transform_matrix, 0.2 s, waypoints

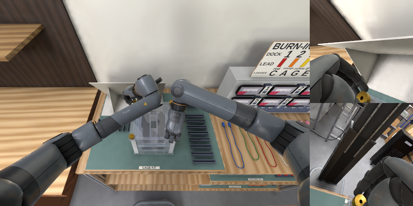R 404 -96 229, -1 -1 -100, -95 33 0, 17, tips 17 27 123, 25 60 125, 6 60 124, -13 53 121. L 604 98 231, 0 0 -100, -62 -78 0, 17, tips 17 -28 123, 25 -62 124, 6 -62 125, -13 -56 121. Base. Head -1 52. Camera 125 -1 816, 62 -1 -78, -1 -100 0
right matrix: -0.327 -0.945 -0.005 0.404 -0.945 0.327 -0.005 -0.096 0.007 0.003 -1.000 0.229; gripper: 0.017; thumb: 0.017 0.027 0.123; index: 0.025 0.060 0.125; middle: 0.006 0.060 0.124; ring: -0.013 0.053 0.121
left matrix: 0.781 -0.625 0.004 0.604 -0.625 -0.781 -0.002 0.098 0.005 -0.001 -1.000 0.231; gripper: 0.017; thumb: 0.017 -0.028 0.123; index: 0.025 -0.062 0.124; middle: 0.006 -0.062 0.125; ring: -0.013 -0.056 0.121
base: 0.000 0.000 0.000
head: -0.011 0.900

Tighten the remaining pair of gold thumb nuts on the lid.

right matrix: -0.371 -0.928 -0.005 0.405 -0.928 0.371 -0.005 -0.096 0.006 0.003 -1.000 0.229; gripper: 0.002; thumb: 0.018 0.040 0.120; index: 0.024 0.050 0.122; middle: 0.006 0.056 0.122
left matrix: 0.747 -0.665 0.004 0.605 -0.665 -0.747 -0.003 0.098 0.005 0.000 -1.000 0.231; gripper: 0.003; thumb: 0.018 -0.037 0.121; index: 0.025 -0.058 0.123; middle: 0.006 -0.059 0.124
head: -0.004 0.896
